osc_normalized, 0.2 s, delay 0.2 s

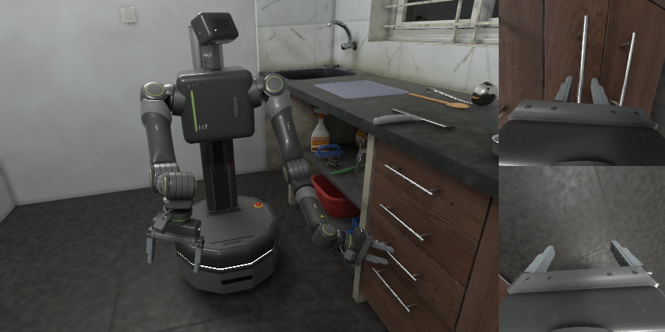R 671 -206 585, 7 -21 -98, -35 -92 17, 110. L 631 443 428, 31 89 -32, 0 -34 -94, 36. Camera 1353 -128 1120, -90 18 -40, 21 98 -5

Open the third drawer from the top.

[0.000, 0.000, 0.000, 0.000, 0.000, 0.000, -1.00, 0.014, 0.024, -0.014, 0.000, 0.000, 0.000, 0.35]
